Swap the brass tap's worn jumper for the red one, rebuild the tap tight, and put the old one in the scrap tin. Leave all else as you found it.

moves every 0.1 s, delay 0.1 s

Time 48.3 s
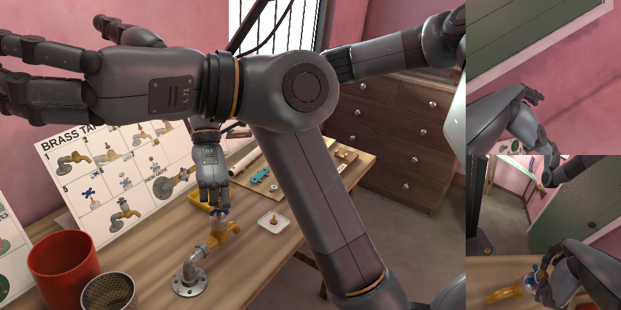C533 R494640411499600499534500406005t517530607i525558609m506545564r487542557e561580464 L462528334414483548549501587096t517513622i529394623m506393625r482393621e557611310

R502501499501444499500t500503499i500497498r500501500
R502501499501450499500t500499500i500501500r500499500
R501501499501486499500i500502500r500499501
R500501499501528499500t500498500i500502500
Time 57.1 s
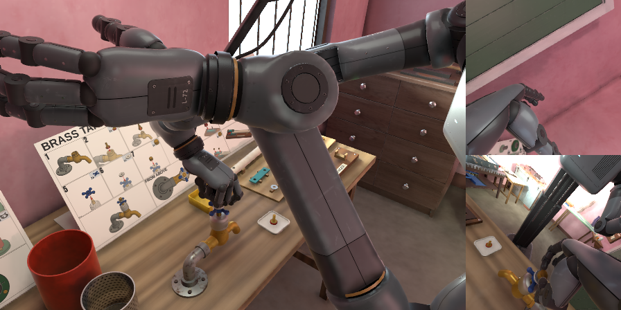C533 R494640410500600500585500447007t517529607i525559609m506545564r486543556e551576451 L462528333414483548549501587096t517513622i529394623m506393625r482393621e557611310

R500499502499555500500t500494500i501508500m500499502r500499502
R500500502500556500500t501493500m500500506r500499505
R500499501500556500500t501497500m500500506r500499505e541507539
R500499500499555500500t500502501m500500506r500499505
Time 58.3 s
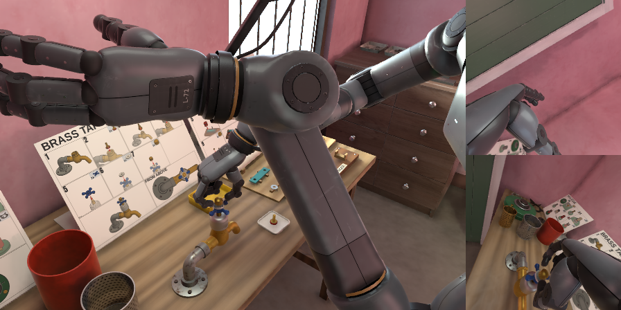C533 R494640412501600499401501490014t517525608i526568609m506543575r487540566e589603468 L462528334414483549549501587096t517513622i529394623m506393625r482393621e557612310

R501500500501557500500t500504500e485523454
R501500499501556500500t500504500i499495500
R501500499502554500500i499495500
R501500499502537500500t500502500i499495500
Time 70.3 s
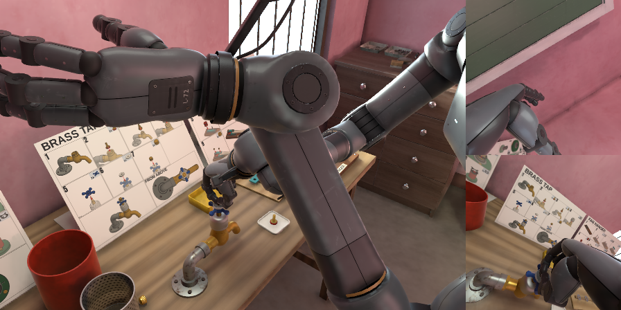C533 R494640412499600500441500580000t516540606i524549608m506544571r487540563e580611445 L462528333414483548549501587096t517513622i529394623m506393625r482393621e557612310

R499499501500451500500t502508497i499493496m500500497r500501498e518487547
R500499501500447500500t502508496 L501499502
R500499500500447500500t502509496i499492495m500500498r500501499
R499500499499446501500t503510495r500501499e510472541
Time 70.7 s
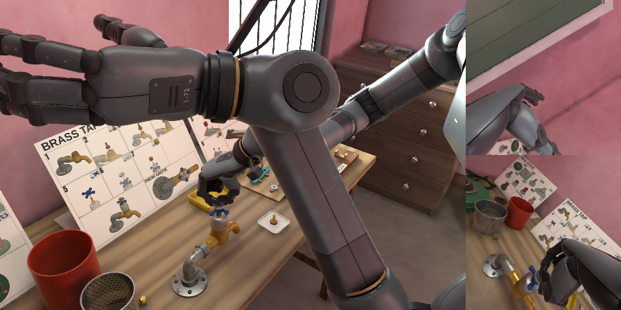C533 R494640412501600501401501513000t516541607i524549608m506544568r487541560e587604466 L463527334414483549549501587096t517513622i529394623m506393625r482393621e557611310

R498500497499446501500i499491494m500500499r500501498
R499499497499447500500m500500499
R500499498499448500500t503510495m500500499
R500499499499449501500m500500499
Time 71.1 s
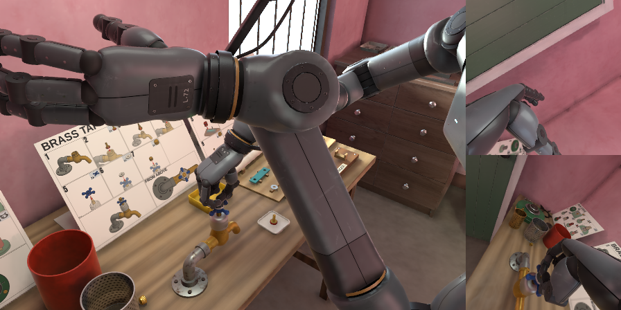C533 R493641411501600501416501446000t516541606i524549608m506544567r487542559e586593477 L462528334414483549549501587096t517513622i529394623m506393625r482393621e557611310

R500500499499450500500 L500500499
R500499499500450500500m500500499
R500499498499460500500t504511494i499490493
R500499497498480500500r500500499
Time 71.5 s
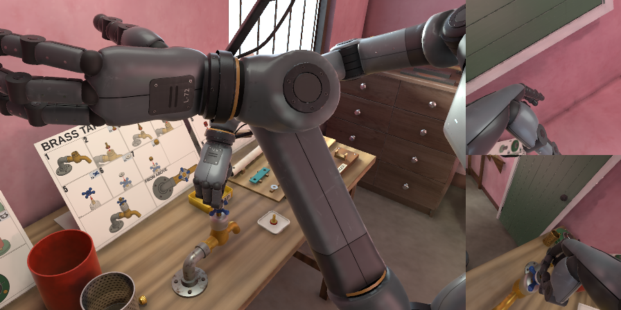C533 R493640411499600501472501404000t515542606i524549608m506544566r487542559e575581478 L462528333414483548549501587096t517513622i529394623m506393625r482393621e557611310

Rt504510495i499491494
hold
hold
hold
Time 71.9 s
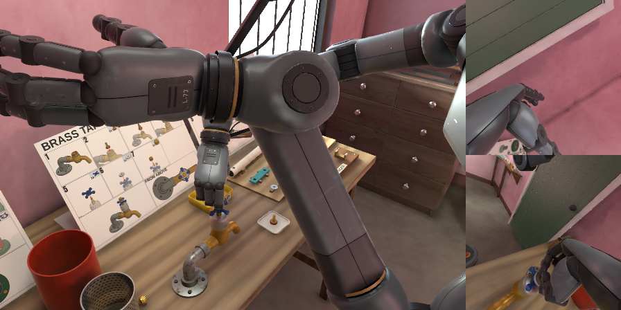C533 R494640410499600499482499402000t515542606i524549608m506544565r487542558e572580476 L462527334414483548549501587096t517513622i529394623m506393625r482393621e557611310

hold
R500498500r500500501
R500496501
R500495501
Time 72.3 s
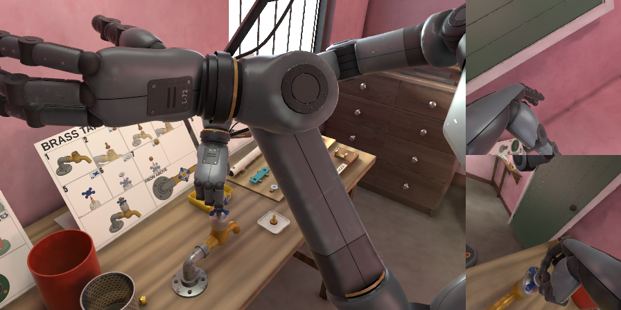C533 R493639410500600499482499402000t515542606i524549608m506544565r487542558e572580476 L462528334414483548549501587096t517513622i529394623m506393625r482393621e557611310

R500496500
R500497499
hold
hold
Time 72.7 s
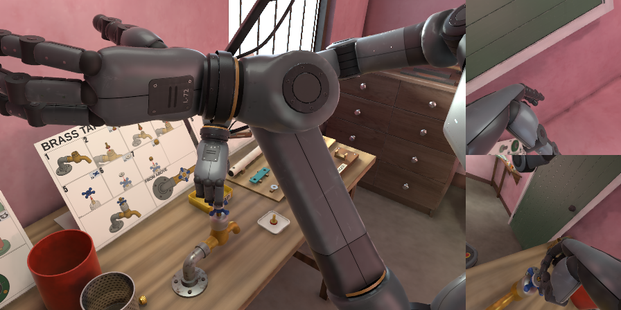C533 R493638410500600499482499402000t515542606i524549608m506544565r487542559e572580476 L462528334414483548549501587096t517513622i529394623m506393625r482393621e557611310

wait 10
R500501500t503507497i499495496m500500501r500500501
R500503500t502497500i500505499m500500505r500499504
R501504500t502487502i502516501m500499508r500499505
R501503501t502483501i502517501m500499508r500500506
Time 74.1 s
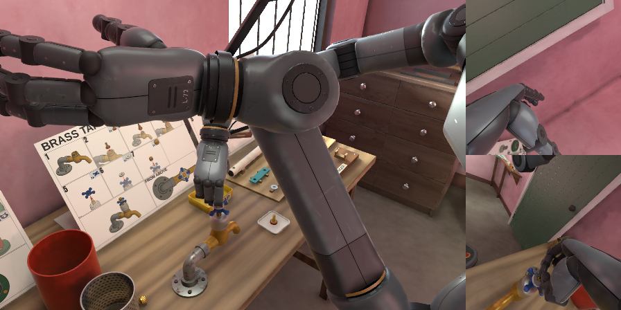C533 R493639410500600499482499402000t516540607i524552607m506544568r487541561e572580476 L462528334414483548549501587096t517513622i529394623m506393625r482393621e557611310

R500502501m500500505r500499505
R500502500t500493500
Ri500502500
hold
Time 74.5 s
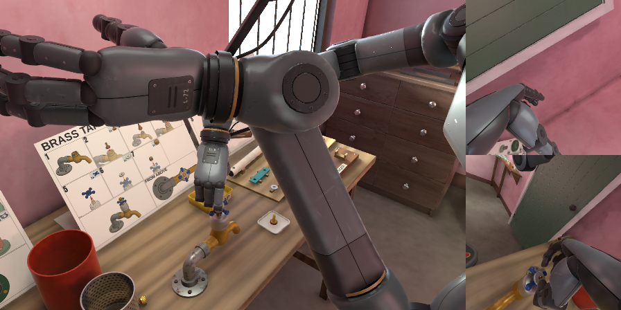C533 R494640410500600499482499402014t518525608i526567609m506544575r487540567e572580476 L462528334414483548549501587096t517513622i529394623m506393625r482393621e557611310

R500500500
hold
R500500501501503500500
R500500502501521499500
R500501504500540499500
